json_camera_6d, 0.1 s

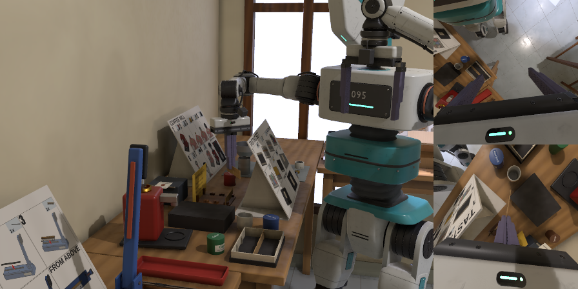R 48 71 1778, 2 98 21, -94 10 -33, 1. L 388 -84 1324, -1 97 23, 71 17 -68, 128. Base. Camera 1457, 1 -97 -23
{"right": {"position": [0.048, 0.071, 1.778], "rotation": [0.346, 0.193, -0.918, -0.938, 0.096, -0.333], "gripper": 0.001}, "left": {"position": [0.388, -0.084, 1.324], "rotation": [0.700, -0.162, 0.695, 0.714, 0.167, -0.680], "gripper": 0.128}, "base": [0.000, 0.000, 0.000]}

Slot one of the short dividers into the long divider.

{"right": {"position": [0.059, 0.079, 1.725], "rotation": [0.503, 0.159, -0.849, -0.864, 0.133, -0.487], "gripper": 0.000}, "left": {"position": [0.388, -0.084, 1.324], "rotation": [0.700, -0.163, 0.695, 0.714, 0.168, -0.680], "gripper": 0.128}, "base": [0.000, 0.000, 0.000]}
